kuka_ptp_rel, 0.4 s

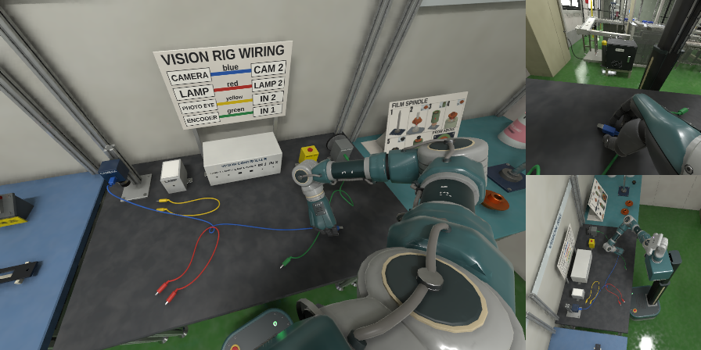R joints 63 72 -100 102 -85 99 71, 253 -385 18, -25 -43 -87, -87 49 0, 12, tips 15 28 125, 16 65 126, 6 44 74, -10 41 66, -21 39 59. Torso joints 763. Base. Camera 120 -41 630, 57 -30 -77, -47 -88 0

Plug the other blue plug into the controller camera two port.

PTP_REL {A1 -0.35, A2 -0.30, A3 -0.11, A4 -0.52, A5 -0.17, A6 -0.40, A7 -0.26}
GRIP(12.3)
SET_thumb({thumb_x -0.9, thumb_y -0.7, thumb_z 0.8})
SET_index({index_x -0.9, index_y -0.1, index_z 0.0})
